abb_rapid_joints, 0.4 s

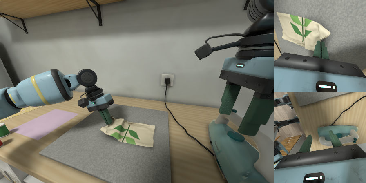R joints 163 28 -85 90 -59 109 -22, 484 -129 200, 0 0 -100, 100 1 0, 57. L joints 144 53 -91 93 116 -87 42, 565 250 47, 0 -36 -93, 0 93 -36, 2. Torso joints 203. Camera 266 26 320, 90 26 -34, 28 -96 0
T_ROB_R: MoveAbsJ [163.1,28.4,-85.5,90.1,-58.6,109.3,-22.3], vmax, fine, tool0;
T_ROB_R: g_MoveTo 57.4;
T_ROB_L: MoveAbsJ [144.5,53.0,-90.9,93.1,115.6,-86.9,41.9], vmax, fine, tool0;
T_ROB_L: g_MoveTo 1.8;
Set_torso [203.3];

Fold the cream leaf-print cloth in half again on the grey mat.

T_ROB_R: MoveAbsJ [158.7,13.4,-89.1,79.3,-62.7,102.6,-21.1], vmax, fine, tool0;
T_ROB_R: g_MoveTo 47.4;
T_ROB_L: g_MoveTo 3.8;
